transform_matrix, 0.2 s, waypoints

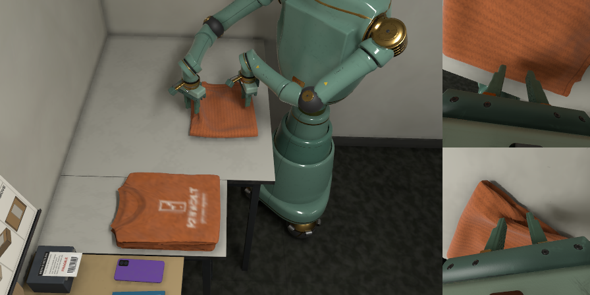R 469 -264 79, 0 2 -100, 12 -99 -2, 37. L 273 -155 76, -4 -5 -100, -46 -88 7, 37. Base. Camera 1247 692 1255, -46 -47 -76, -73 69 2
right matrix: 0.992 0.124 0.003 0.469 0.124 -0.992 0.017 -0.264 0.005 -0.017 -1.000 0.079; gripper: 0.037
left matrix: 0.887 -0.461 -0.040 0.273 -0.462 -0.885 -0.055 -0.155 -0.010 0.067 -0.998 0.076; gripper: 0.037
base: 0.000 0.000 0.000

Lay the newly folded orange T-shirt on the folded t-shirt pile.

right matrix: 0.931 0.365 -0.009 0.477 0.365 -0.931 -0.001 -0.255 -0.008 -0.002 -1.000 0.081
left matrix: 0.873 -0.484 -0.050 0.282 -0.487 -0.872 -0.058 -0.142 -0.015 0.075 -0.997 0.077
